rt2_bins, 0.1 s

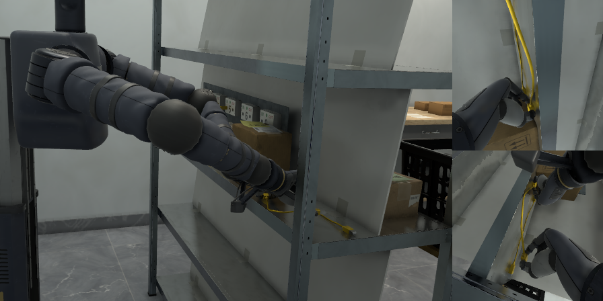R 653 -122 51, 82 -7 -57, 9 100 0, 4, tips 15 33 124, 16 59 126, 7 45 65, -10 42 58, -21 41 52. L 577 108 11, 5 82 -57, -100 6 0, 4, tips 15 -33 125, 15 -61 127, 7 -43 74, -10 -40 66, -22 -39 60. Base. Camera 337 -1298 453, 8 97 -21, 100 -7 5

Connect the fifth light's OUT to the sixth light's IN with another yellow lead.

0 128 128 128 128 128 128 255 128 128 128 128 128 128 128 128 128 128 128 128 128 128 128 128 128 131 128 128 128 255 129 129 127 128 127 127 128 128 128 128 128 128 128 128 128 128 128 128
